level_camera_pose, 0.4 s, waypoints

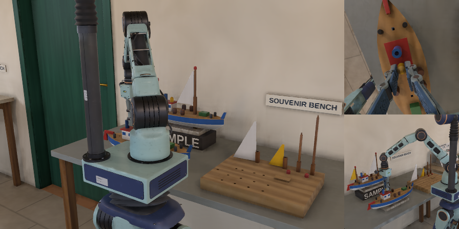R -192 468 1612, 1 100 0, 57 0 82, 18. Base. Camera 609, 0 26 97, 100 1 0
R452617653501600500557500582018 B500500500

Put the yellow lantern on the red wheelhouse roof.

R452620653501600500557500582009
